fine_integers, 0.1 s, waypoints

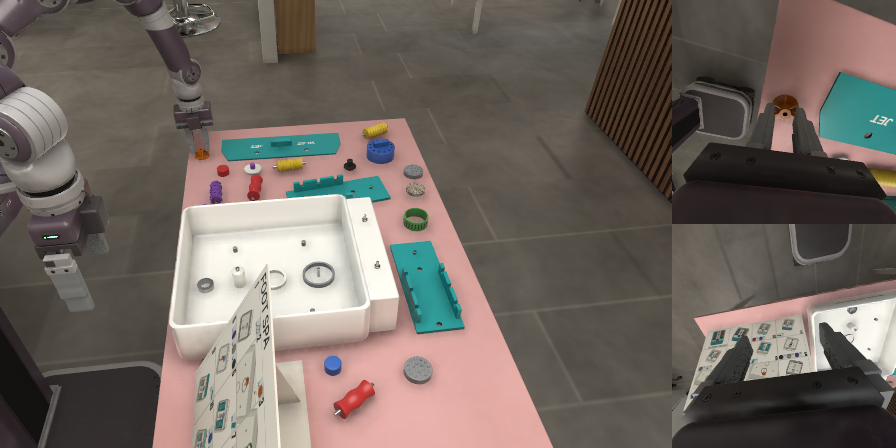R 324 -304 1114, 1 0 -100, 0 100 0, 94. L 380 466 812, 1 0 -100, 100 8 1, 28. Base. Camera 583 -845 1637, 10 75 -66, 99 -13 0
32442,-30377,111368,-31,31359,-57,9400,38013,46638,81163,21198,23082,12,2780,0,0,0

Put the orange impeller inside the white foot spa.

32441,-30458,111332,-30,31359,-55,9400,38073,46638,81037,21363,23050,25,2780,-1,-87,-3
